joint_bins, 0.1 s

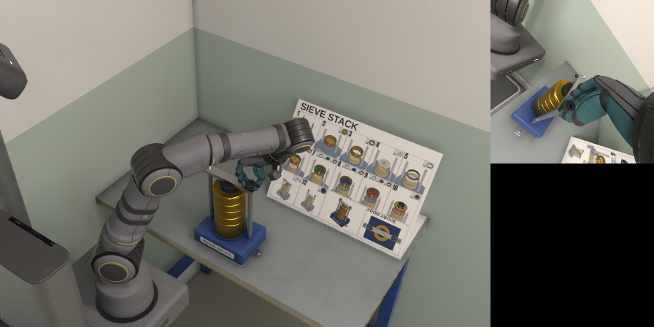R joints 58 17 26 82 24 104 -122, 373 -146 240, 0 0 -100, -3 100 0, 17, tips 15 25 104, 18 55 104, 3 55 104. Torso joints 427. Base. Camera -506 -713 1207, 63 42 -65, 56 -83 1

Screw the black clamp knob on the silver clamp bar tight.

131 120 125 137 136 118 140 7 128 128 128 128 128 128 128 128 128 128 128 128 128
